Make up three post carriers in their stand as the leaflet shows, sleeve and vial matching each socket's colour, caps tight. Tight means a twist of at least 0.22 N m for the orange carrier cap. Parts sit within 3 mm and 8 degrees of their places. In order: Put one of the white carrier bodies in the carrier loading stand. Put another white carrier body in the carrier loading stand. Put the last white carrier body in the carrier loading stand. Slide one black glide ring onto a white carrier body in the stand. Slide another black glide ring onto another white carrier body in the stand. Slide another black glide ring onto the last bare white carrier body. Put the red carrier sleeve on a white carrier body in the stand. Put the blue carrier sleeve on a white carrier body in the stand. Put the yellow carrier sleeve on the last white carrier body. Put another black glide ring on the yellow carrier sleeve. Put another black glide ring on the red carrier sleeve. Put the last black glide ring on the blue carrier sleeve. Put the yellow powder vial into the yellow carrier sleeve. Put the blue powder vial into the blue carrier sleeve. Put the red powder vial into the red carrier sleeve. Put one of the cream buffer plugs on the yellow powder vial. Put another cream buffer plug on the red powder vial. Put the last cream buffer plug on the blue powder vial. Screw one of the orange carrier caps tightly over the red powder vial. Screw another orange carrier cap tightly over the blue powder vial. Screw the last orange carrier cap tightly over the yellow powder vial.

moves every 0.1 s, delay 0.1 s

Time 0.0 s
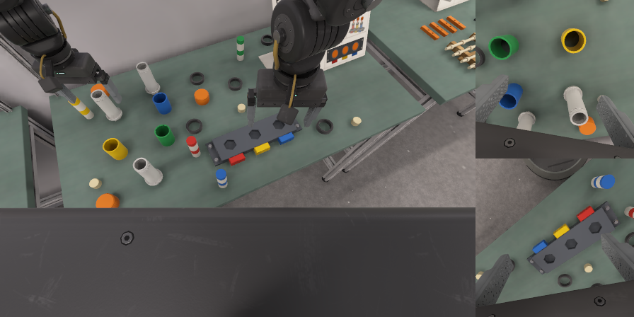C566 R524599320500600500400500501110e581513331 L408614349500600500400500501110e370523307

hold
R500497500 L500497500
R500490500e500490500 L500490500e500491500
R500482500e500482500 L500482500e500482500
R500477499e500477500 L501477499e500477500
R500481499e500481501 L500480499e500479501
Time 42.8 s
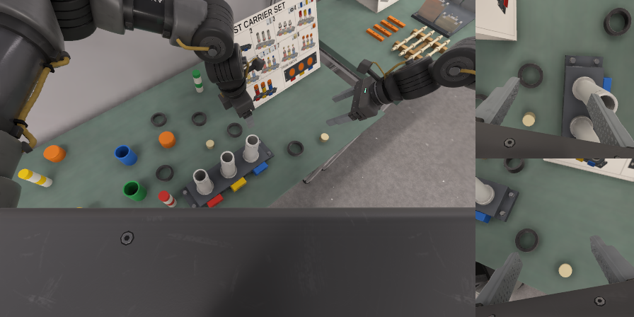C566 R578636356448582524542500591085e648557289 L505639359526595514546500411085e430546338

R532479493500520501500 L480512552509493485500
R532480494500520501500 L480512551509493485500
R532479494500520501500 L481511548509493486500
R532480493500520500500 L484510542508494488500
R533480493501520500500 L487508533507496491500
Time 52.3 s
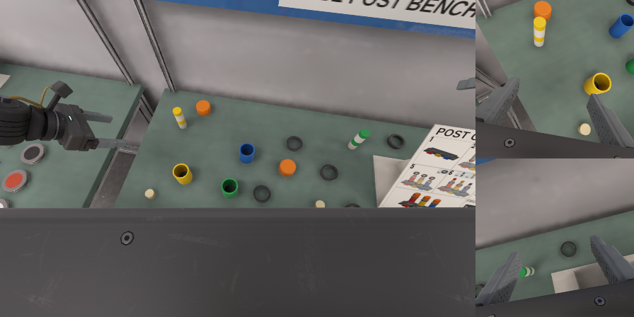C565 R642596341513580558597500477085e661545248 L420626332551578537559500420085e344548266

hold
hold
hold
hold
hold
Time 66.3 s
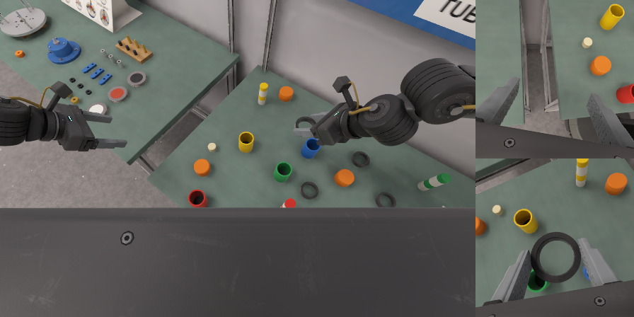C566 R544625335457578545572499569058e637562305 L420626332551578537559500420085e344548265

hold
R500500500
hold
hold
hold
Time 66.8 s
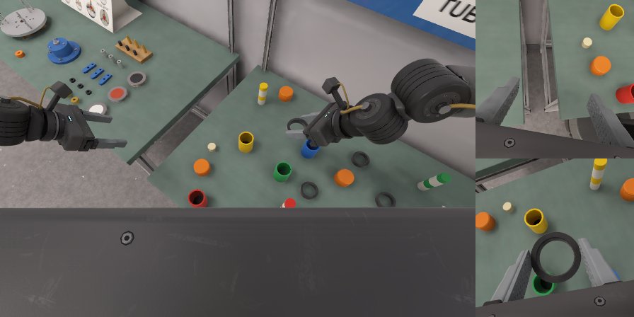C566 R541626335454578544569500572058e636563305 L420626332551578537559500420085e344548265

hold
B499500495
B496500485
B493500472
R502499498 B490500461
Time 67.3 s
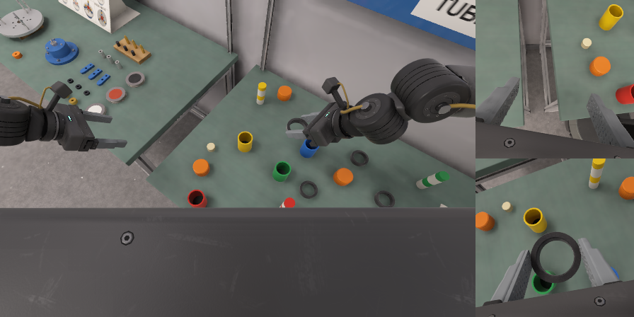C566 R542626335455578543569500572058e637563303 L421626332551578537559500420085e345548266

L502499499 B487501452
L502499500 B484501443
R501500499 B482501436
B480501429
R500500499 L500500500 B479501423
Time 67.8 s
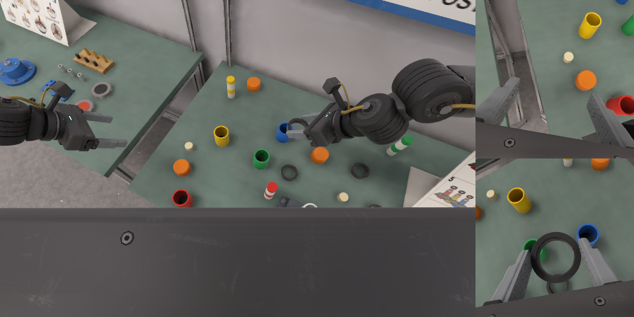C566 R542626335454578543569500572058e638563300 L421626332551578537559500420085e345548268

B478502420
B478502419
B478502419
B478502421
B479502423
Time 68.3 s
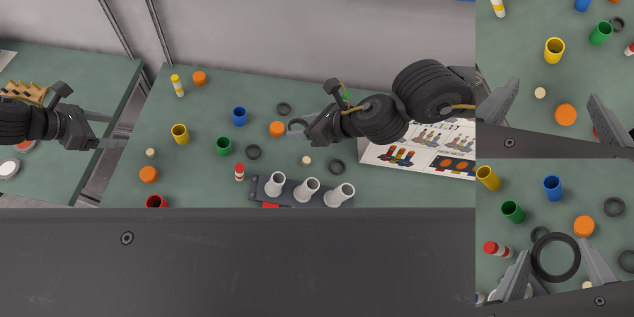C566 R542626335454578544569500572058e638563299 L421626332551578537559500420085e345548269

B480502428
B482501433
B484501442
B486501449
L499500500 B488501458
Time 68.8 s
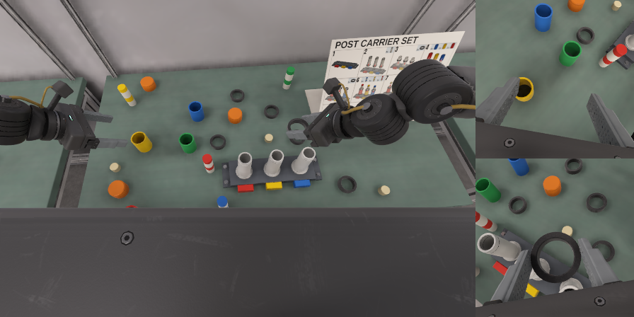C566 R542626335454578544569500572058e637563302 L421626332550578537559500420085e344548268

B491501469
R499500501 L499500499 B495501481
hold
R498500502 L498501500
hold
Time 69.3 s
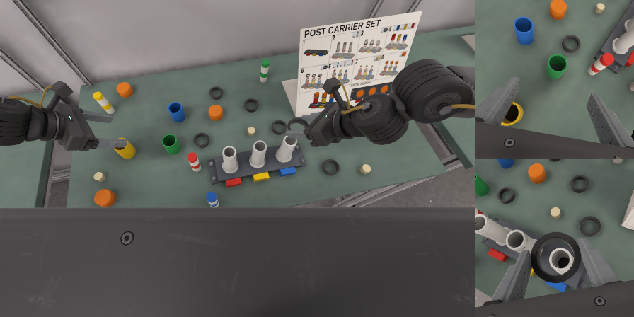C565 R542626335454578544569500572058e636563305 L420626332550578537559500420085e344548266

hold
hold
hold
R501508499 L512502503500501500500 B500500500
R500517500 L524506507500503500500
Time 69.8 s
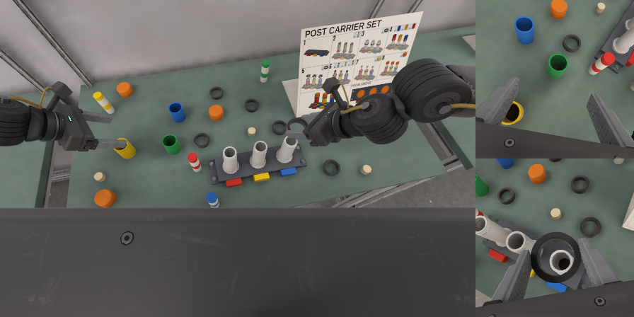C565 R541626335454578544569500572058e636564305 L420626332551578537559500420085e344548267

R500525500 L538510512500505500500
R500527501 L547512514500506500500
R501524500 L554513515500506500500
R501518500 L555513515500506500500e532507560
R501510499 L556513515500506500500
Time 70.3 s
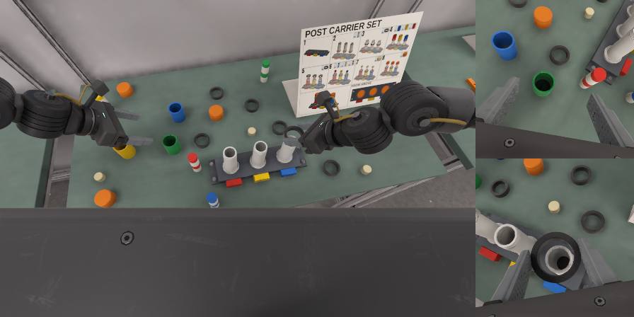C566 R541637335455578543569500572058e637574300 L442631337554578532552500415085e355552292

L555513515500506500500
L555513515500506500500
L555513516501507500500
L555513516501507500500e547510542
L555513515500506500500
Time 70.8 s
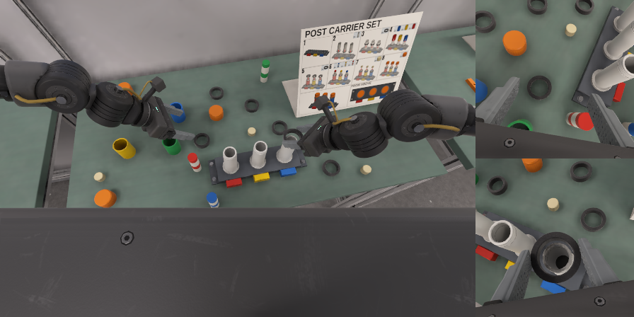C566 R542639335455578544569500572058e637575299 L469638345557578526542500409085e377558316

L555513515500506500500
L556513515500506500500
L555513516501507500500
R499500500 L555513515501507500500
L555514515500506500500e554511518
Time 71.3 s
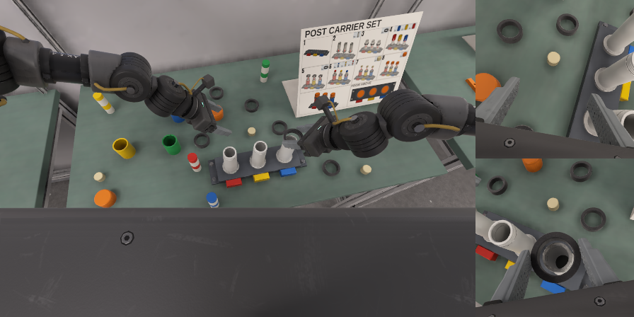C566 R541639335455578544569500572058e637575300 L497645353559578520532500405085e402564330

L555513515500506500500e556510515
L554513515500506500500e556510511
L554514515501506500500e557511507
R500500499500499500500 L554516516501506499500
L551519515501506500500
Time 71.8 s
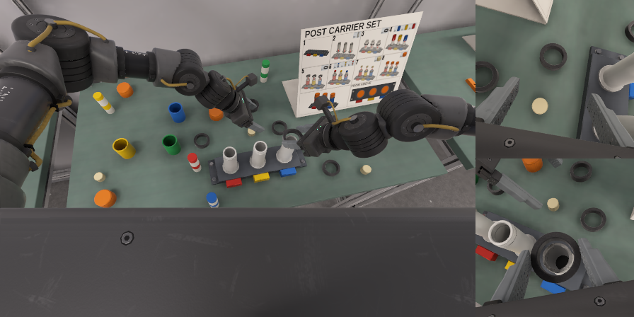C566 R541639335454578544569500572058e637575300 L525652360561578513521500402085e431569335

R500500500 L545524513500506500500
L536526510500505500500
L523527506501504500500
L512523504501503500500
L503515502
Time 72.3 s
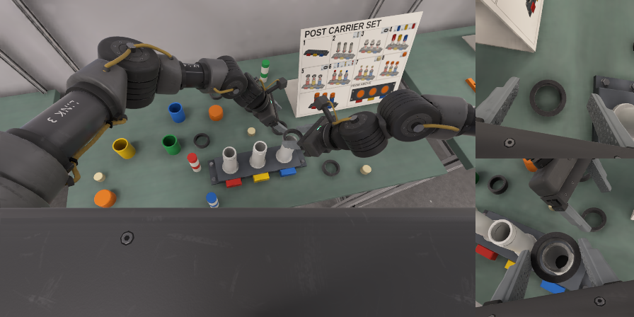C566 R541639335454578543569500573058e637575299 L543664365562578507512500401085e454579331

hold
hold
hold
hold
R500502500 L499505501
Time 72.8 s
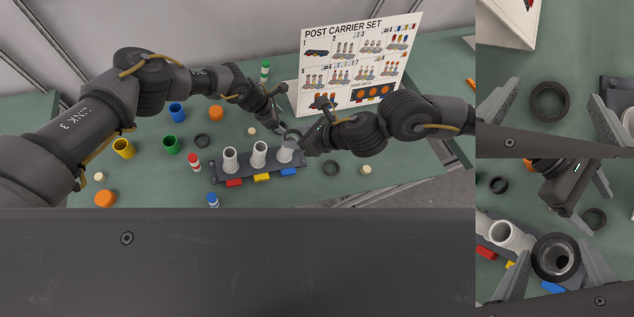C566 R541639335454578543569500573058e637575299 L544667366562578507511500401085e455580330

R499505501 L498510501
R499507501 L498515500
R499508500 L499516500
R500514500 L500515500
R500522499 L500512500500500500460
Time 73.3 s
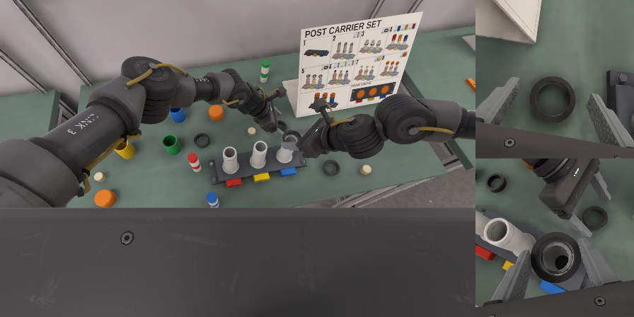C566 R541643335454578543569500573058e637578298 L543673366562578507511500401085e458584328

R500533500 L500507500500500500460
R499540500e496525488 L500504500500500500460
R500542500 L500502500500500500460
R500538500 L500500500500500500460
R500530499 L499500500500500500490
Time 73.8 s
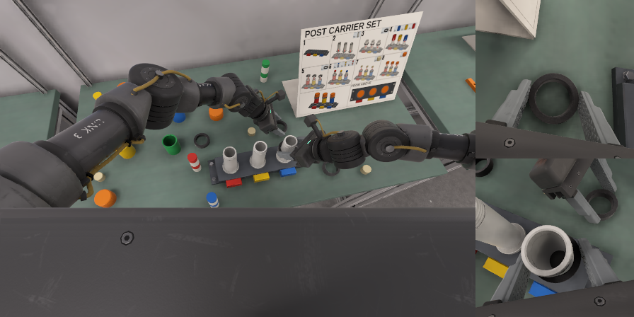C566 R541662335454578543568500573058e635589293 L543675366563578507511500401058e459586327

R500520499500500500514 L499500500500500500490
R500511500 L500500500500500500490
R500505500
hold
hold
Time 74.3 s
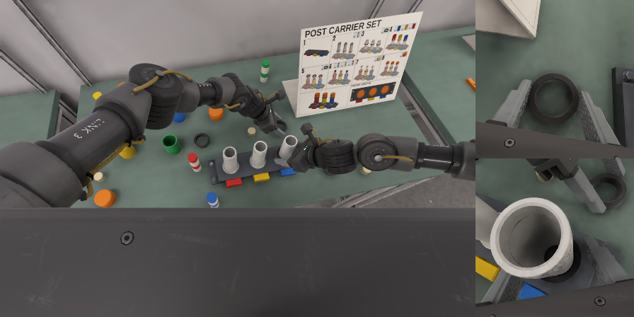C566 R541667335454578543568500573072e634593291 L543675366563578507511500401057e459586327

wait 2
L499488500500498500500
L498474500500497500500
L496458498500494500500
L493451495500492500500
L488446490500491500500
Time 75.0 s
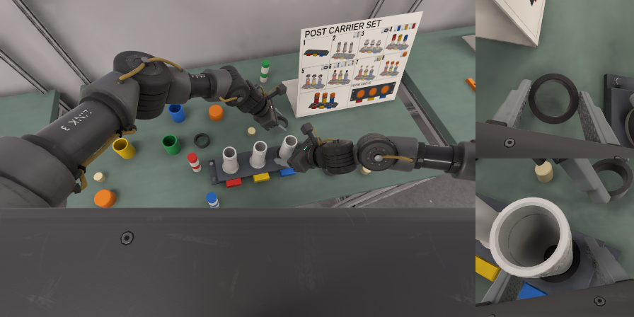C566 R541667335454578543568500573072e634593291 L542664365562578511517500402057e449576332

R500498500 L482448484500491500500
R500487500 L475453477500490500500
R500474500 L469459472500490500500
R499460499 L464468467499490500500e459477503
R499451500 L460476464499491500500
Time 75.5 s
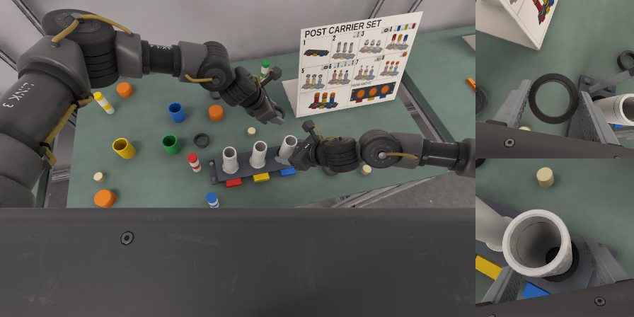C566 R541661335454578543568500573072e635588293 L531640356559578522534501406057e429563337

R499448501500501500500 L458483462499490500500
R498453504500503500500e498466523 L457487462500490500500
R493472516500508500500 L457492461500490500500
R487491530500513500513 L457495461499490500500
R483506539499517499500 L460503464499491501500
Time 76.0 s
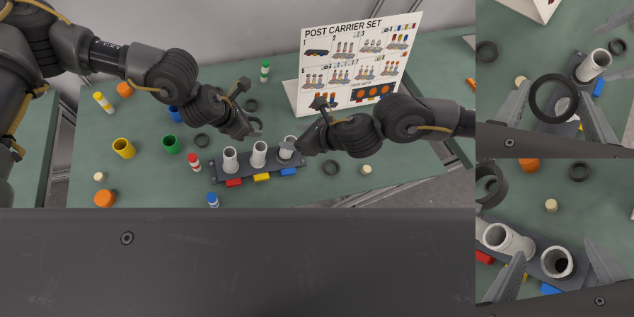C565 R539640339457577547574500568072e632577305 L510632337555577532550501413057e412559335

R481511544500520499500 L465511469499492501500
R481513546500521500500 L475518478500493501500
R481514544500521500500 L486521487500495500500
R481513544500521500500 L494515494500497500500
R482513543500521499500
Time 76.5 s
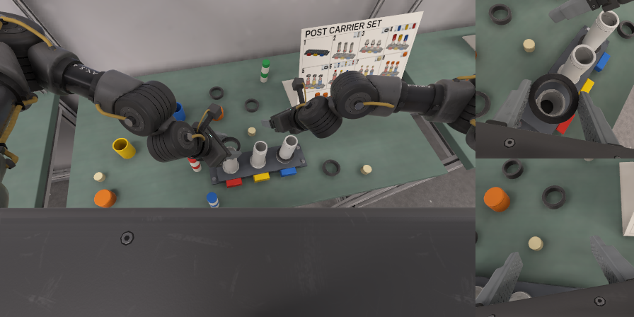C566 R530646361475578558592500539085e610581320 L497638325551577538559500420057e406568331

R482514544501521499500 L500501500
R482515544501521500500
R482517542500521500500
R483519540500521500500
R484524535500520499500
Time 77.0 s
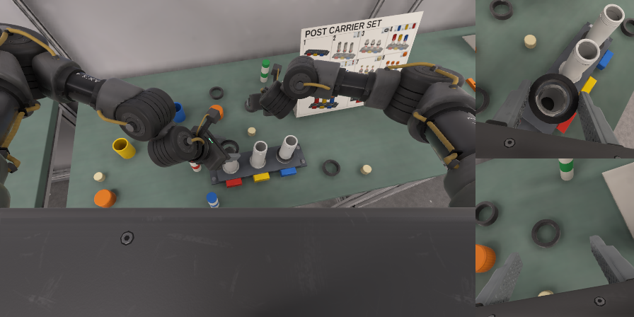C566 R521654383497578563600500504085e583586327 L497639325550577538560500420057e406568331

R487527530501519499500
R492527521501516500500
R497524511501512500500
R500516503500507500500
hold
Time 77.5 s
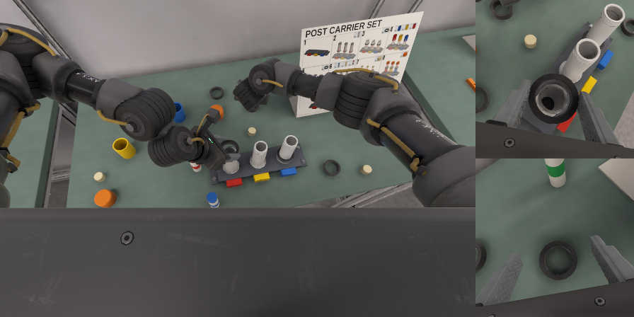C566 R517666394515578561597500477085e565591327 L497639325551577538560500420057e406568331

hold
hold
hold
R499505500 L500503500
R499510500 L501505500
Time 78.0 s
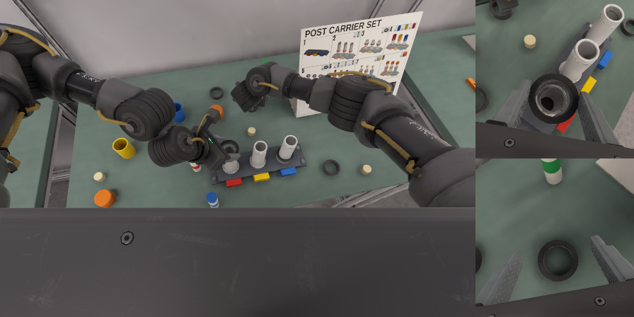C566 R517666394515578561597500476085e564591327 L497639325550577538560500420057e406568331

R499515499 L501507500
R499517500 L501508501
R500516500 L500514500e494514493
R499511500500500500460 L500522500e491523488
R500506499500500500460 L500532500
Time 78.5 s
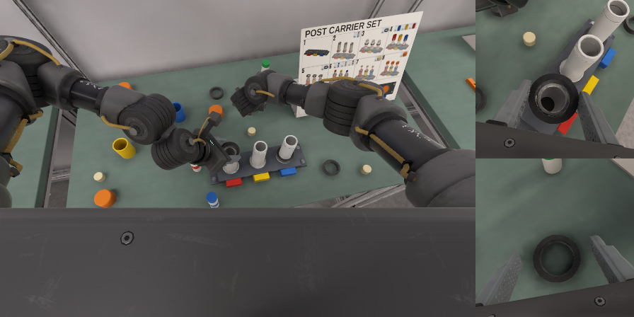C566 R516674394515578561597500476085e561593325 L497644325550578538560500420057e403575328

R500503499500500500460 L500540500
R500501500500500500460 L499541499
R500501500500500500460 L499538499
R500500500500500500490 L500529500
R501500500500500500490 L500521500500500500515
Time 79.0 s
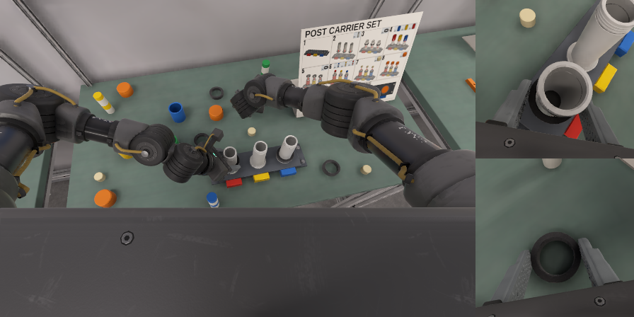C566 R516675394516578561597500476058e561594325 L497663325550578538560500420057e399593317

R501500500500500500490 L500512500
hold
hold
hold
hold
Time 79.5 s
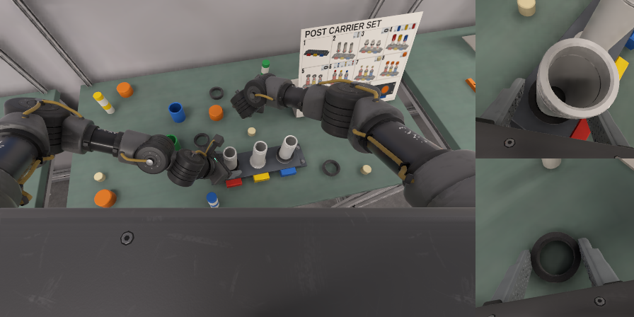C566 R517675394515578561597500476058e561594325 L497667325550578538560500420072e399595316

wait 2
R500493500500503500500 L500489500
R501486500500508500500 L500476500
R501482500500513500500 L500463500e503471519
R503483499500516500500 L500454500e509460526
R503484498501518500500 L501448500e516450531
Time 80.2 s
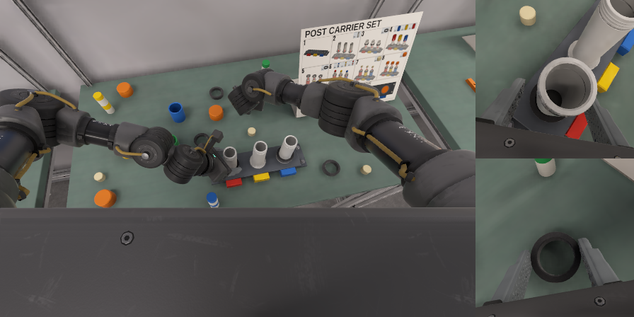C566 R517670394522578559593500464058e557593325 L497657325551577538560500420072e400585322

R503484498501519500500 L499447501e521440532
R502484498500518500500 L491455504498500502500e514439525
R503484498500518500500 L479467507497501504506e498445513
R502483498500518500500 L464482512496501505500
R501483498500518499500 L452494516496501506500
